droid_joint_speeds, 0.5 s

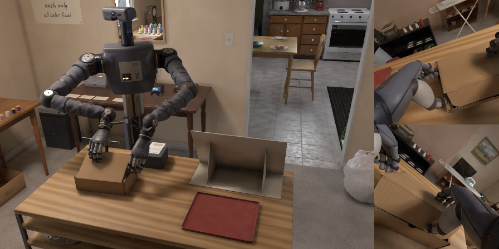R joints 69 40 -96 109 14 -87 104, 574 -186 114, 27 -11 -96, 88 -38 30, 65, tips 15 6 124, 21 85 125, 4 88 125, -13 83 122, -28 83 109. L joints 72 14 -89 65 65 -40 45, 653 -48 98, -10 -29 -95, -95 33 0, 61, tips 15 -9 124, 21 -85 125, 4 -85 125, -12 -86 122, -28 -88 109. Torso joints 819. Base. Camera 2014 -46 945, -89 17 -43, 20 98 -3

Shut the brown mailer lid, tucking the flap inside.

[0.01, 0.02, 0.05, 0.02, 0.15, 0.01, -0.06, 0.44, -0.002, -0.003, 0.000, 0.000, 0.000, 0.000, 0.000, 0.000, 0.000, 0.000, 0.006, -0.002, 0.000, 0.000, 0.000, 0.06, 0.10, 0.05, 0.07, 0.10, -0.07, -0.10, 0.35, 0.000, 0.000, 0.000, 0.000, 0.000, 0.000, 0.000, 0.000, 0.000, 0.000, 0.000, 0.000, 0.000, 0.000, 0.000, 0.000, 0.000, 0.000, 0.000]
